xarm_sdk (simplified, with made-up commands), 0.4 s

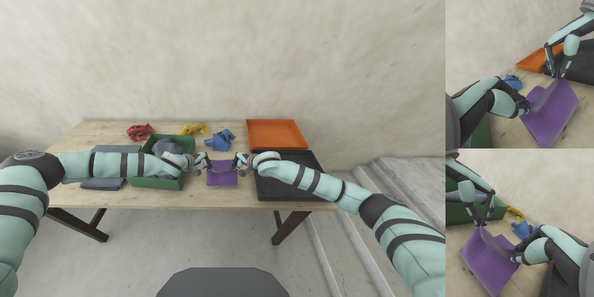R 526 -51 915, 8 36 -93, 95 25 18, 0, tips 12 32 106, 17 44 106, 3 43 106. L 527 59 914, 6 -42 -91, -94 27 -19, 0, tips 13 -32 105, 19 -42 105, 4 -41 106. Base. Head 0 40. Camera 116 0 1429, 71 0 -70, 0 -100 0
right.set_servo_cartesian([525.7, -51.1, 915.3, 168.8, -18.9, 108.3])
right.set_gripper_position(0)
right.move_thumb(12.2, 32.2, 105.8)
right.move_index(17.0, 43.7, 105.9)
right.move_middle(3.3, 42.7, 106.5)
left.set_servo_cartesian([526.8, 59.3, 914.0, -168.0, -22.0, -110.8])
left.set_gripper_position(0)
left.move_thumb(13.0, -32.1, 105.3)
left.move_index(19.4, -41.8, 105.5)
left.move_middle(3.9, -41.3, 105.9)
base.move(0.0, 0.0, 0.0)
head.move(0.0, 40.0)

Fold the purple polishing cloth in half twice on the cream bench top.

right.set_servo_cartesian([561.3, -52.4, 894.2, 174.3, -20.7, 106.4])
right.move_thumb(13.8, 48.9, 100.0)
right.move_index(16.5, 32.9, 102.1)
right.move_middle(4.0, 37.1, 103.7)
left.set_servo_cartesian([562.3, 58.8, 893.9, -173.5, -23.6, -108.7])
left.move_thumb(13.7, -47.2, 100.1)
left.move_index(17.0, -32.4, 101.8)
left.move_middle(4.1, -36.2, 103.3)
base.move(-0.1, 0.0, 0.0)
